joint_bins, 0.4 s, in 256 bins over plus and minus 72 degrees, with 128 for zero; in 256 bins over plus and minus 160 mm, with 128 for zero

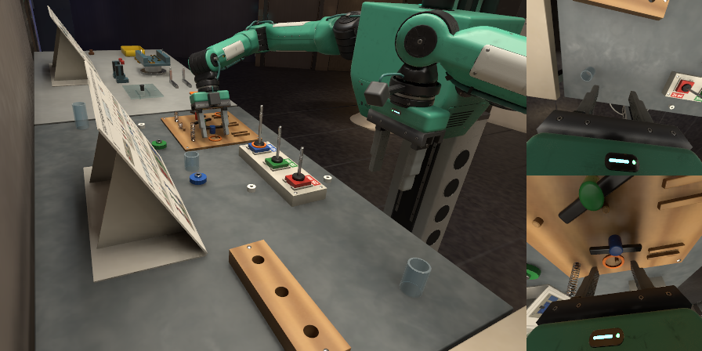R joints 58 73 -69 113 -80 69 -56, 493 -317 22, 0 45 -89, -100 0 0, 60. L joints 94 67 -79 128 -80 100 -118, 435 298 184, 0 0 -100, 0 -100 0, 57. Torso joints 578. Base. Camera 888 659 453, -45 -76 -48, -88 47 7

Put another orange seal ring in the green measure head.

127 128 128 128 128 127 127 139 128 128 128 128 128 128 128 132 128 128 128 128
